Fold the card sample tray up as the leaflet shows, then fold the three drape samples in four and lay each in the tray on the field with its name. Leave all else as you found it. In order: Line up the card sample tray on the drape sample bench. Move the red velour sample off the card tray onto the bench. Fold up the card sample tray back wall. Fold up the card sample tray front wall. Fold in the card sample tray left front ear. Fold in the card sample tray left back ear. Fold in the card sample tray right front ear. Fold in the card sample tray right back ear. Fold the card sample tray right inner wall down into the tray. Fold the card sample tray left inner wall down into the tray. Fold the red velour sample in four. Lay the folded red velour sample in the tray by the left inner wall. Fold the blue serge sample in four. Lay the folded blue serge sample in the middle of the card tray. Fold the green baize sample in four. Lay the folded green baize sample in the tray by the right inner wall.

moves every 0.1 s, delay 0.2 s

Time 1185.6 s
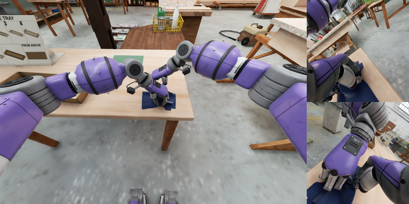C551 R508596351498600495401499511000t515536623i521547625m505546624r487547622e577541296 L508602331501600501400501506000t517454621i522441625m504441624r488444622e420550297

L499491498
L499491498501500500500
L500491499501500500500
L500494499
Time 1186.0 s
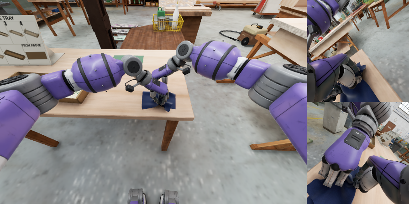C551 R508596351498600495401499511000t515536623i521547625m505546624r487547622e577541296 L507599331501600502400501506000t517454621i522441625m504441624r488445622e419548297

hold
hold
hold
hold
